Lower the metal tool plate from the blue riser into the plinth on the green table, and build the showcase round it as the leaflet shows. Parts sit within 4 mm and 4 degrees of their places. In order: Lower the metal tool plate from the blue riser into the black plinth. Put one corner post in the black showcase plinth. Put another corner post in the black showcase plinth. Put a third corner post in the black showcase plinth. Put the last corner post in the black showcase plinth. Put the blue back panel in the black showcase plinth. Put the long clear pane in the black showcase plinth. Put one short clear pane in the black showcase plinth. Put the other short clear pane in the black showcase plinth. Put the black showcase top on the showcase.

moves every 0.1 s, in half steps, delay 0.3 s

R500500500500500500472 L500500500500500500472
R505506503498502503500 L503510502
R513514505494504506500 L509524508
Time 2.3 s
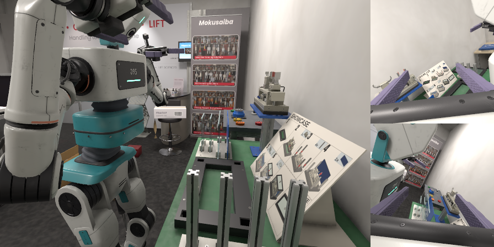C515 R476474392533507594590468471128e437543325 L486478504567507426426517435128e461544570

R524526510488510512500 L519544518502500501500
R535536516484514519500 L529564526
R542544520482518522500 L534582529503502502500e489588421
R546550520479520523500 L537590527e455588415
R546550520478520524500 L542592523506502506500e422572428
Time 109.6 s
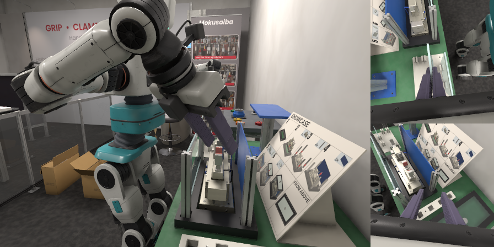C515 R520538347548577542566500425048e427510355 L536551511491589454402500518003e512500610

L503400464500486500500
L503396460500484500500
L504400454498478499500
L507408449498472499500e526440453
L507430449498466499500e519440453
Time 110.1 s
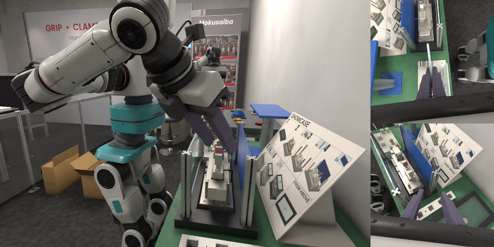C515 R520538347548577542566500425048e427510355 L537530503496589454400500508003e520491602

L506454450500462500500
L506476455498462499500
L507490457498462499500
L507498460498462499500
L507500460500462500500
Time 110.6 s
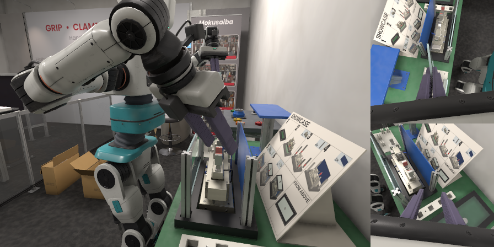C515 R520538347548577542566500425048e427510355 L539511490510589455403500478003e526476589

L505500461500462500500
L505500461500462500500
L506498462498462499500e497456447
L506498462498462499500
L505498464498462499500
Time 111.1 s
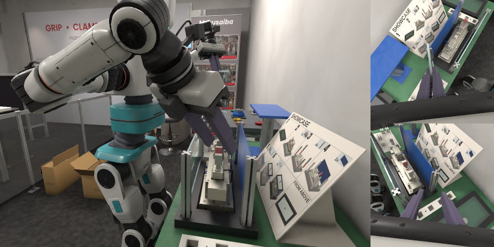C515 R520538347548577542566500425048e427510355 L540510479526589462417500445003e528467576

L505500464500460500500
L504500463500462500500
L504498463500462500500
L504498463498462499500
L503500464498462499500
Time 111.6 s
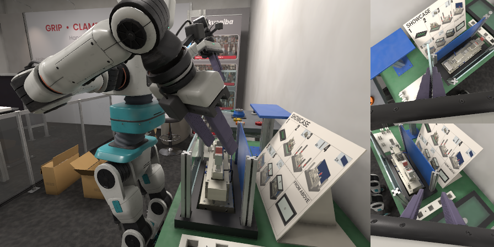C515 R520538347548577542566500425048e427510355 L542510468538589474442500418003e526456558

L504500465498464499500
L502502469500468500500
L501516479500478500500
L499526490501490498500
L501518498
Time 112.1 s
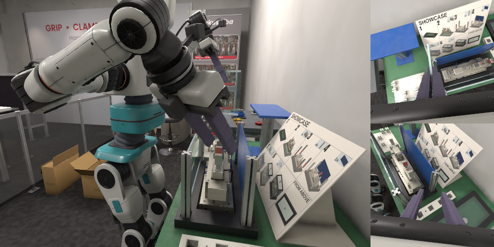C515 R520538347548577542566500425048e427510355 L543510459545589488474500403003e522451539

hold
L500500500499500502500
hold
hold
L497504498
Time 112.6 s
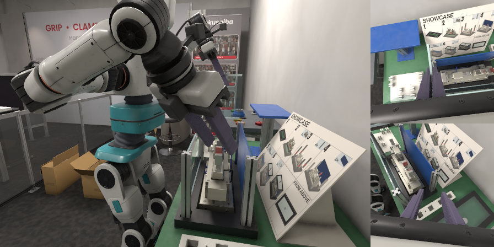C515 R520538347548577542566500425048e427510355 L543514457546589492482500402003e523451536

L493508496
L493512496
L497514498
L498516499
L500514500
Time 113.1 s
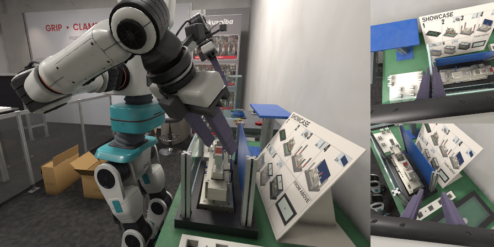C515 R520538347548577542566500425048e427510355 L543515456546589492482500402003e523452536

L500508500
hold
hold
L498516499
L500534500e502504497
